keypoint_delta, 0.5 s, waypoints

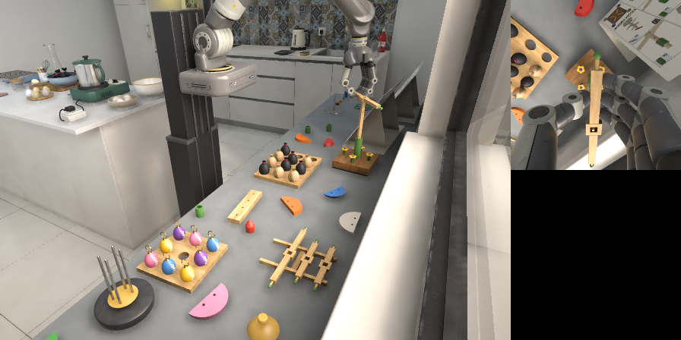R 393 353 1278, 7 100 -3, 98 -6 18, 10, tips 0 -19 176, 30 15 178, 0 15 178, -30 15 178. Base. Camera 1451, -2 48 88, 100 3 0

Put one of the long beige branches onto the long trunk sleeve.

R499507500511500501490501498t500513495i500495498m500492497r500494498 B500500500
